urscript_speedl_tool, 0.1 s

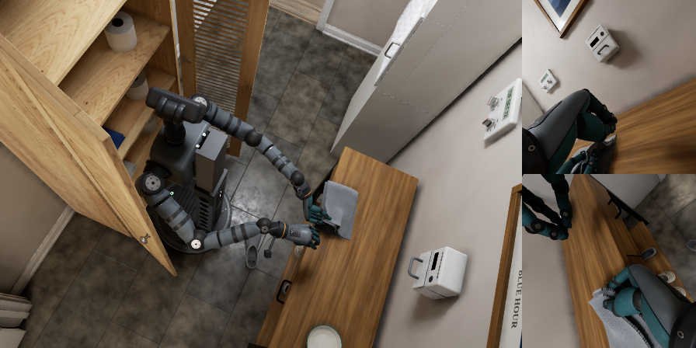R 487 1536 433, 92 8 -39, -33 70 -63, 3, tips 10 36 125, 20 54 126, 3 54 127, -13 48 122, -28 48 109. L 404 1462 309, 69 71 -16, -70 71 10, 0, tips 14 -40 124, 22 -49 125, 5 -50 125, -13 -51 122, -27 -53 109. Camera 2402, 12 92 38, 99 -13 0

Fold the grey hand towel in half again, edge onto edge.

speedl(in_tool([0.000, 0.000, 0.000, 0.00, 0.00, 0.00]), a=5) # right
rq_move(255) # right
set_thumb([0.000, 0.000, 0.000]) # right
set_index([0.000, 0.000, 0.000]) # right
set_middle([0.000, 0.000, 0.000]) # right
set_ring([0.000, 0.000, 0.000]) # right
set_little([0.000, 0.000, 0.000]) # right
speedl(in_tool([-0.012, -0.006, -0.018, 0.01, -0.08, 0.06]), a=5) # left
rq_move(255) # left
set_thumb([0.000, 0.000, 0.000]) # left
set_index([0.000, 0.000, 0.000]) # left
set_middle([0.000, 0.000, 0.000]) # left
set_ring([0.000, 0.000, 0.000]) # left
set_little([0.000, 0.000, 0.000]) # left
